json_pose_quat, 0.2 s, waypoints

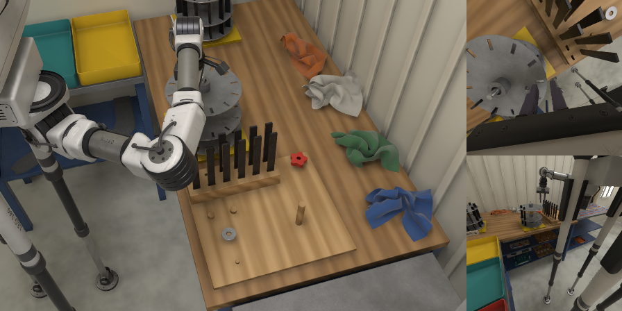R 577 156 1073, 0 0 -100, -17 -98 0, 23. Base. Camera 616 -812 1987, 4 64 -77, 100 -7 0
{"arm": {"position": [0.577, 0.156, 1.073], "rotation": [0.001, -0.996, 0.087, 0.001], "gripper": 0.023}, "base": [0.000, 0.000, 0.000]}

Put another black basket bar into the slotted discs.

{"arm": {"position": [0.607, 0.108, 1.071], "rotation": [-0.001, -1.000, -0.017, 0.001]}, "base": [0.001, 0.000, 0.000]}
